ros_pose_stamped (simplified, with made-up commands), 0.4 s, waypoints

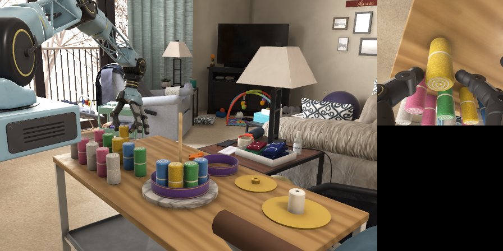R 737 417 93, -33 -9 -94, 26 -97 0, 48, tips 0 -37 176, 30 98 175, 0 34 178, -30 97 175. Camera -226 -736 473, 75 61 -24, 64 -77 1
pose: {position: {x: 0.7366, y: 0.4167, z: 0.0932}, orientation: {x: 0.977, y: 0.127, z: -0.171, w: 0.023}}
gripper: {position: 0.0482}
thumb: {thumb_x: 0.0000, thumb_y: -0.0371, thumb_z: 0.1759}
index: {index_x: 0.0303, index_y: 0.0982, index_z: 0.1750}
middle: {middle_x: 0.0000, middle_y: 0.0344, middle_z: 0.1782}
ring: {ring_x: -0.0303, ring_y: 0.0970, ring_z: 0.1751}

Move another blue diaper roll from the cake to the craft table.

pose: {position: {x: 0.7366, y: 0.4168, z: 0.0933}, orientation: {x: 0.976, y: 0.129, z: -0.171, w: 0.024}}
gripper: {position: 0.0583}
thumb: {thumb_x: 0.0000, thumb_y: -0.0423, thumb_z: 0.1759}
index: {index_x: 0.0303, index_y: 0.1237, index_z: 0.1577}
middle: {middle_x: 0.0000, middle_y: 0.0397, middle_z: 0.1781}
ring: {ring_x: -0.0303, ring_y: 0.1238, ring_z: 0.1580}
